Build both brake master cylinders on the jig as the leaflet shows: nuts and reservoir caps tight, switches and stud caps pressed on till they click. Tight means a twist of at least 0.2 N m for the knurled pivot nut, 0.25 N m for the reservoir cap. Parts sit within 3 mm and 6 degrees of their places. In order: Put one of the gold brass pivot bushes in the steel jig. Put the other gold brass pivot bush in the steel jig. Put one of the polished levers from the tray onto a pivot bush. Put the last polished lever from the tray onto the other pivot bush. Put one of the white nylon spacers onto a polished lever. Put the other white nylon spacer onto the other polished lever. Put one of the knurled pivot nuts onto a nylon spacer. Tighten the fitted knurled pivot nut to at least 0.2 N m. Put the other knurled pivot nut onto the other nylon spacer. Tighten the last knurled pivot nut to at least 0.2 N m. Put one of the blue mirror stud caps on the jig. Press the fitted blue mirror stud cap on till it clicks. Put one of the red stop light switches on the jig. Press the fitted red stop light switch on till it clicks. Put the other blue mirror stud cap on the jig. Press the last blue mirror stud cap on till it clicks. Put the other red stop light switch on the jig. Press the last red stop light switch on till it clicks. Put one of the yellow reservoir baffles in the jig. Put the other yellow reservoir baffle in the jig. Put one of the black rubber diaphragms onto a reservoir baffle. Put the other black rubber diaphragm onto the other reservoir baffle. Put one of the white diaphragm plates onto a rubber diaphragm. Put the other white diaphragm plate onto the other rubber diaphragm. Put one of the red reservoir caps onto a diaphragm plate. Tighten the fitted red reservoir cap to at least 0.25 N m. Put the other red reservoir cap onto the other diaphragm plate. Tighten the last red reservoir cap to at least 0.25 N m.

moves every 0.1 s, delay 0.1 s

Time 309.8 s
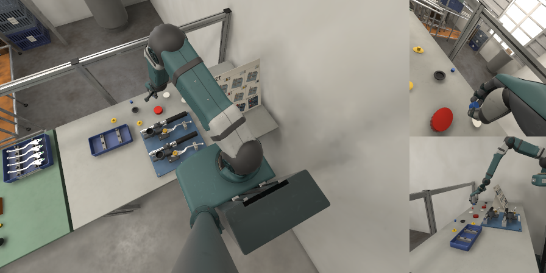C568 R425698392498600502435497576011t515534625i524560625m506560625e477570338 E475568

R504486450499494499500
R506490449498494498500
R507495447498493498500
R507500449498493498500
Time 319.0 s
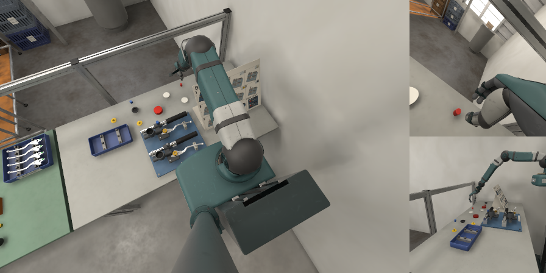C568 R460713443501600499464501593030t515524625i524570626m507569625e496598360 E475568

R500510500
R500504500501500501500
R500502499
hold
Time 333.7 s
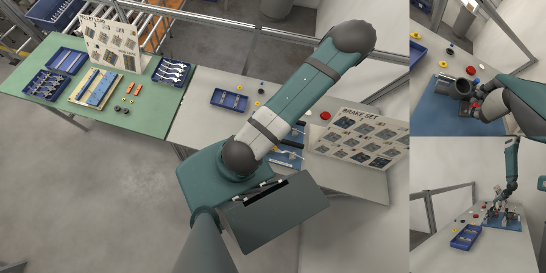C568 R596708353500600500573500569007t515535624i524556625m506559626e579568332 E475568

R499503499
hold
R500500500
hold
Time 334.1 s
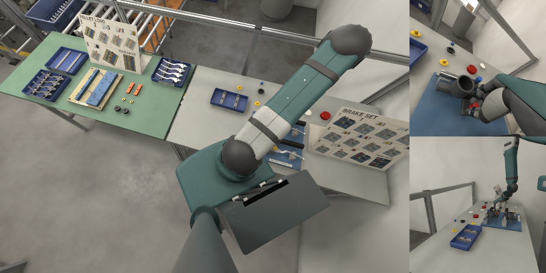C568 R596710353500600500573500569007t515535624i524556625m506559626e580569332 E475568

hold
R500500500
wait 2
R500501500
R499502500
R498503500
R499504500
R500505499
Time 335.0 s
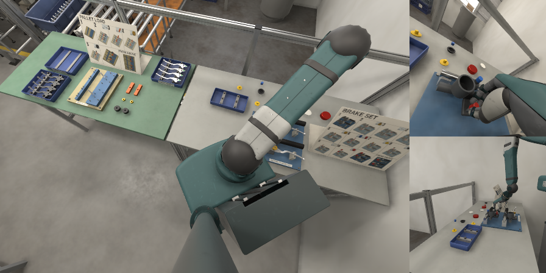C568 R596711353500600500573500569007t515535624i524556625m506559626e580570333 E475568

R500505499
R500504500
R500504500
R500503500
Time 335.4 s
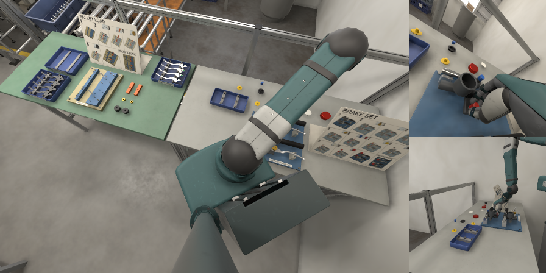C568 R596712353500600500573500569007t515535624i524556625m506559626e581572334 E475568

R500502500
R501500500
hold
hold
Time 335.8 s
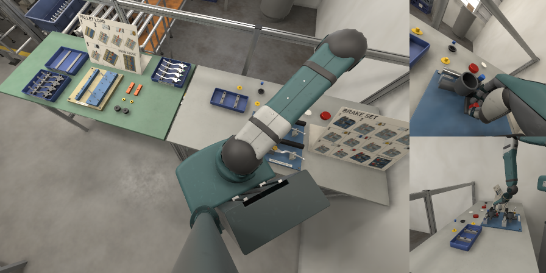C568 R596713353500600500573500569007t515535624i524556625m506559626e581572334 E475568

hold
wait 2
Rt501504499i500499500m500497499
Rt500501500i500499500m500499500
Rt500498500i500502500m500502500
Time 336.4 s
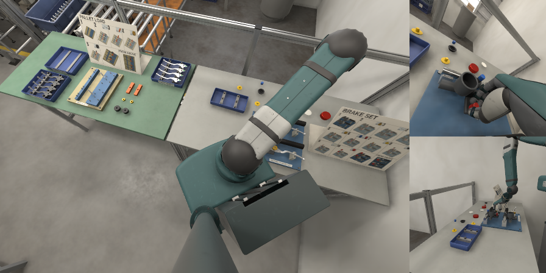C568 R596713353500600500573500569008t515535625i524556626m506559626e581572334 E475568

Rt499496500i500504500m500504500
Rt500495500i500508500m500507500
Rt500496499i500508499m500508500
Rt500498500i500504500
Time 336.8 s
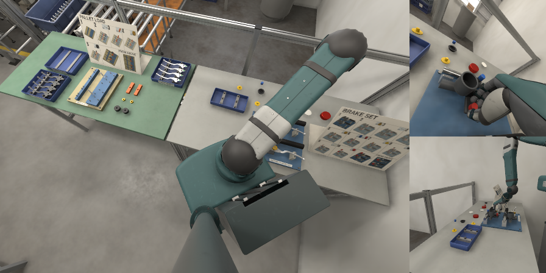C568 R595713353500600500573500569017t515530625i524563625m506561624e581572334 E475568

Rm500508501
R502497501
R501491501t500501500
R502489501
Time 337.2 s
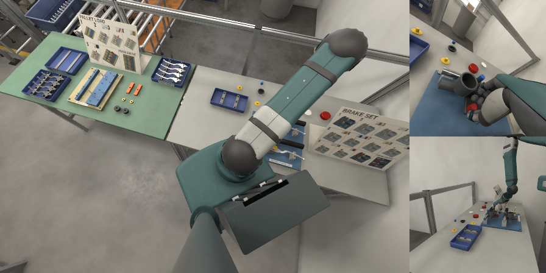C568 R596711353500600500573500569022t515529625i524564626m506569625e580571333 E475568

R501491500m500500501
R501495499m500496500
hold
R500500500m500496500
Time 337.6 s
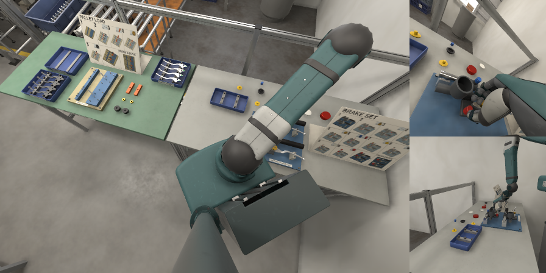C568 R596709353500600500573500569020t515530625i524564626m506566625e579568332 E475568

Rt500505500i500495500m500495500
Ri500494500m500495500
Rt500505500i500494500m500494500
Rt500505500i500494500m500495500
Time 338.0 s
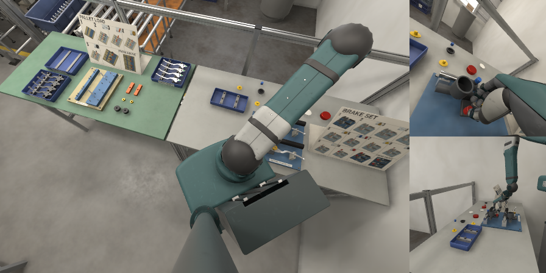C568 R596709353500600500573500569009t515535625i524558626m506559626e579568332 E475568

Rt500505500i500494500m500494500
Rt500505500i500493500m500494500
Rt500505500m500494500
R500503500t500503499i499497499m500498499
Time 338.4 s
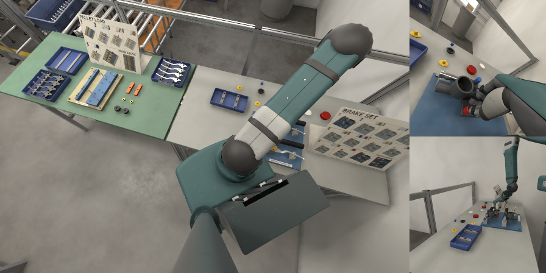C568 R596709353500600500573500569000t515541625i524552626m506552626e579568332 E475568

R500506500t501507498i499495498m500496498
R501507500t501511496i499495497m500495497
R501506499t501511496i499495498
R500504499t501508498m500497499
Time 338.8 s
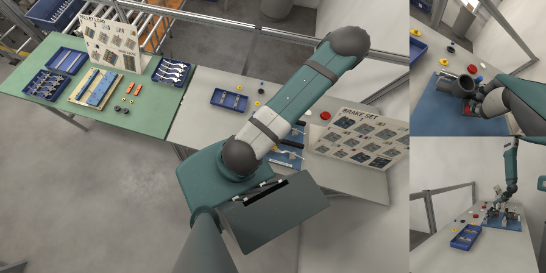C568 R596711353500600500573500569000t516543624i524550625m507550624e581570333 E475568

Rt500506498i499496499m500498499
R501497501
R501492501
R500492500t501507498i498497499
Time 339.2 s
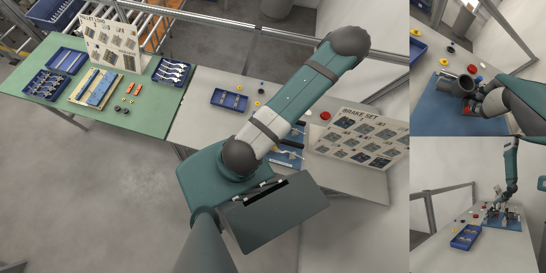C568 R596709353500600500573500569000t515543624i524550625m507551625e580569332 E475568

R499495499500500500500m499497499
Rt501509497i498496498m499496498
Rt501510497i499495498
Rt501510496
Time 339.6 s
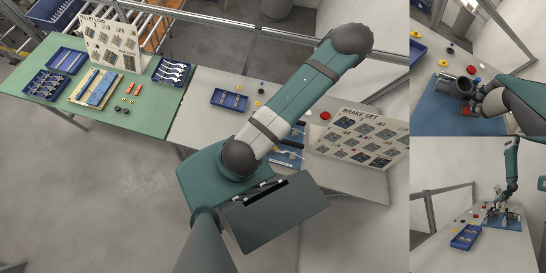C568 R596709353500600500573500569000t515543624i524550625m506551625e579568332 E475568

R500499500
R501491499498500502500
R502481499497501503500
R502467500497500503500t501509497
